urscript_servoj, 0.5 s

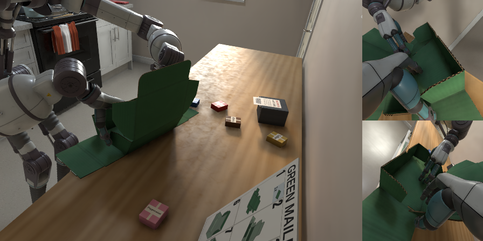R joints 48 40 -23 116 60 -79 -38, 659 -196 912, 25 -12 -96, 33 94 -3, 50, tips 22 21 153, 29 94 155, 6 89 155. L joints 85 38 -75 96 91 -56 -57, 697 9 872, 20 -6 -98, 19 98 -2, 115, tips 23 10 151, 30 -122 156, 6 -130 155. Torso joints 477. Base. Camera 1086 -780 1416, -29 80 -52, 92 38 7
servoj([0.8423, 0.7065, -0.3996, 2.0205, 1.0431, -1.3774, -0.6574]) # right
rq_move(147) # right
set_thumb([0.022, 0.021, 0.153]) # right
set_index([0.029, 0.094, 0.155]) # right
set_middle([0.006, 0.089, 0.155]) # right
servoj([1.4912, 0.6598, -1.3023, 1.6789, 1.5933, -0.9846, -0.9888]) # left
rq_move(8) # left
set_thumb([0.023, 0.010, 0.151]) # left
set_index([0.030, -0.122, 0.156]) # left
set_middle([0.006, -0.130, 0.155]) # left
set_torso([0.477])
set_base([0.000, 0.000, 0.0000])

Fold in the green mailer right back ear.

servoj([0.8479, 0.7020, -0.4030, 2.0144, 1.0413, -1.3781, -0.6584]) # right
rq_move(190) # right
set_thumb([0.022, 0.029, 0.153]) # right
set_index([0.029, 0.081, 0.155]) # right
set_middle([0.006, 0.078, 0.155]) # right
servoj([1.4841, 0.6586, -1.3045, 1.6719, 1.5910, -0.9777, -0.9950]) # left
rq_move(13) # left
set_thumb([0.026, 0.009, 0.151]) # left
set_index([0.030, -0.118, 0.156]) # left
set_base([0.000, 0.000, -0.0001])
